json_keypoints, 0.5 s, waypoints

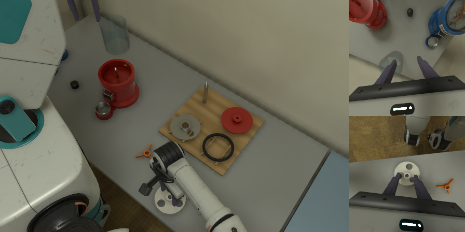R 313 -149 44, 0 0 -100, 0 100 0, 48. L 451 574 186, 0 -1 -100, -74 67 0, 74. Base. Camera 116 -437 996, 33 45 -83, 80 -60 0
{"right": {"points": [312.8, -149.0, 164.2, 312.7, -183.1, 44.2, 312.8, -115.2, 44.1]}, "left": {"points": [450.8, 574.2, 306.3, 415.9, 604.8, 186.1, 485.7, 542.2, 186.5]}, "base": [0.0, 0.0, 0.000]}

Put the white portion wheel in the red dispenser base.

{"right": {"points": [311.1, -149.1, 143.3, 310.9, -183.2, 23.3, 311.0, -115.2, 23.3]}, "base": [0.1, 0.0, 0.000]}
